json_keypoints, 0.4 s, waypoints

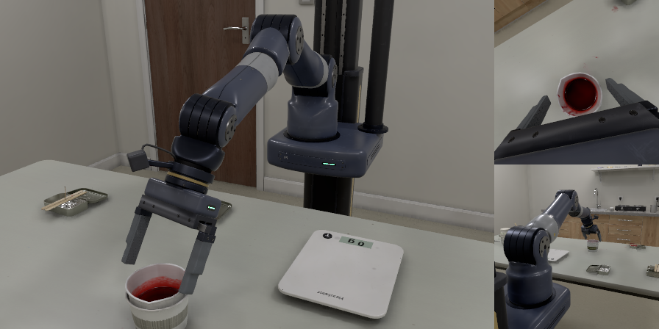R 843 28 93, 51 -11 -85, -21 -98 0, 110. Camera 1274 379 453, -84 -41 -35, -43 90 -1
{"arm": {"points": [781.4, 40.6, 195.3, 856.9, 91.0, 93.4, 829.3, -36.0, 93.1]}}

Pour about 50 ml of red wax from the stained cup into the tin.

{"arm": {"points": [779.6, 40.3, 182.7, 851.2, 73.1, 80.7, 831.3, -18.8, 80.6]}}
